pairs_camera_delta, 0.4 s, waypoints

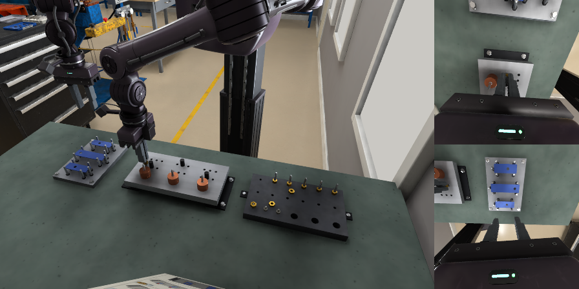R -389 -121 789, 0 79 61, -99 -10 13, 34. L -213 36 762, 0 79 61, 27 -59 76, 5. Base. Camera 571, 0 -79 -61

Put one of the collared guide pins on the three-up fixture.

R: position x=+0 y=+0 z=+0 rotation rx=+0.0 ry=+0.0 rz=+0.1 | L: position x=-1 y=+4 z=+3 rotation rx=+0.0 ry=+0.0 rz=+0.1 grip=-5 | base forward=+0 left=+0 turn_left=+0.0
